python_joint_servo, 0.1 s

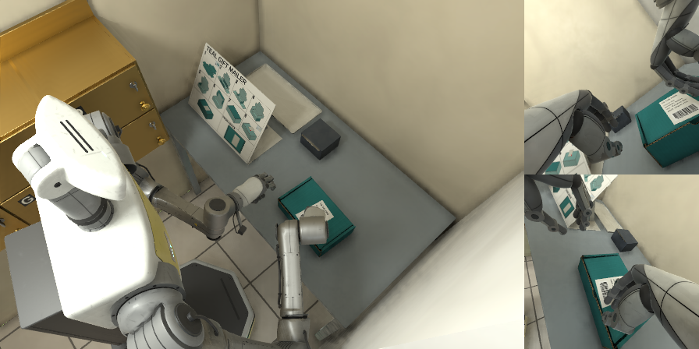R joints 27 27 -54 107 29 -71 19, 525 -45 935, -12 -11 -99, 67 72 -16, 12, tips 16 36 134, 25 65 136, 6 65 136, -11 65 131. L joints -4 19 -55 109 -59 -76 80, 463 130 970, 47 19 -86, -84 -22 -50, 25, tips 15 -30 134, 24 -71 135, 6 -71 136, -11 -72 132. Torso joints 941. Base. Camera 223 -366 2146, 19 42 -89, 89 -45 -2
right.servo_j([0.466, 0.469, -0.946, 1.875, 0.512, -1.242, 0.328])
right.gripper.move(0.012)
right.move_thumb(0.016, 0.036, 0.134)
right.move_index(0.025, 0.065, 0.136)
right.move_middle(0.006, 0.065, 0.136)
right.move_ring(-0.011, 0.065, 0.131)
left.servo_j([-0.068, 0.334, -0.968, 1.906, -1.026, -1.325, 1.389])
left.gripper.move(0.025)
left.move_thumb(0.015, -0.030, 0.134)
left.move_index(0.024, -0.071, 0.135)
left.move_middle(0.006, -0.071, 0.136)
left.move_ring(-0.011, -0.072, 0.132)
torso.move(0.941)
base.move(0.000, 0.000, 0.000)

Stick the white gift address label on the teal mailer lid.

right.servo_j([0.421, 0.574, -0.904, 2.018, 0.554, -1.285, 0.329])
right.move_middle(0.006, 0.064, 0.136)
left.servo_j([-0.068, 0.333, -0.968, 1.904, -1.026, -1.325, 1.389])
left.move_index(0.025, -0.072, 0.135)
